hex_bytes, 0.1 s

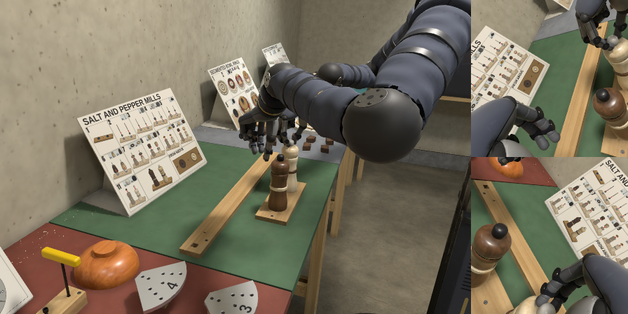R 174 405 1068, 0 100 -1, -99 0 -16, 7, tips 7 37 123, 25 58 124, 6 61 124, -9 41 57, -21 41 52. L 70 353 860, 0 100 0, 39 0 -92, 31, tips 15 -24 125, 24 -69 125, 6 -70 125, -10 -41 66, -22 -39 60. Base. Camera 579, 1 39 92, 100 -2 0

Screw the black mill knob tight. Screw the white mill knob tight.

8048077FD8137F1980FFF8107FD8028008008008008008007F58157EE800800800800800800800800800AF9800800800800800800800800800800800800800800800800800800
